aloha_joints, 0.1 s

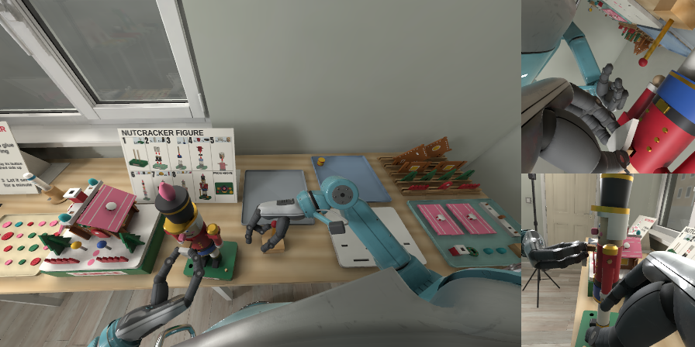R joints 1 25 -13 132 78 -77 -4, 262 -57 202, -38 56 -74, 61 75 26, 13, tips 15 27 124, 15 67 126, 6 43 74. L joints -40 32 -11 134 133 -35 142, 268 101 235, 89 -36 26, 37 93 4, 17, tips 16 -31 124, 24 -63 125, 6 -63 125. Torso joints 419. Base. Head -16 48. Camera 111 -22 623, 64 -18 -74, -28 -96 0
[-0.690, 0.561, -0.189, 2.336, 2.321, -0.607, 2.481, 0.18, 0.016, -0.031, 0.124, 0.024, -0.063, 0.125, 0.006, -0.063, 0.125, 0.012, 0.444, -0.219, 2.300, 1.363, -1.351, -0.064, 0.13, 0.015, 0.027, 0.124, 0.015, 0.067, 0.126, 0.006, 0.043, 0.074, 0.419, 0.000, 0.000, 0.000, -0.279, 0.839]

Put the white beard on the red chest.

[-0.686, 0.561, -0.191, 2.335, 2.319, -0.604, 2.484, 0.03, 0.017, -0.042, 0.121, 0.023, -0.057, 0.123, 0.007, -0.058, 0.123, 0.012, 0.444, -0.219, 2.299, 1.363, -1.351, -0.064, 0.13, 0.015, 0.027, 0.124, 0.015, 0.067, 0.126, 0.006, 0.043, 0.074, 0.419, 0.000, 0.000, 0.000, -0.278, 0.839]
